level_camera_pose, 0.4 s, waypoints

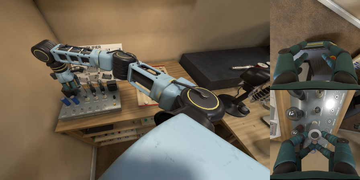R -343 395 341, 0 100 -1, 36 -1 -93, 27, tips 18 -22 131, 19 21 131, -19 6 126, -19 -7 127. L -213 981 -309, 7 99 -7, -60 10 79, 40, tips 19 28 131, 19 -28 131, -19 -28 131, -19 27 131. Base. Head -47 50. Camera 1399, 0 77 64, 100 0 0
R414599335500600499536499407027t500500500i500500500m500500500r500500500 L447745173507599493440510579040t500500500i500500500m500500500r500500500 B500500500 E500500

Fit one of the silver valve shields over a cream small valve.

R414607335501600499536499407013t500513496i500478492m500495497r500504498 Lm500499500r500501500
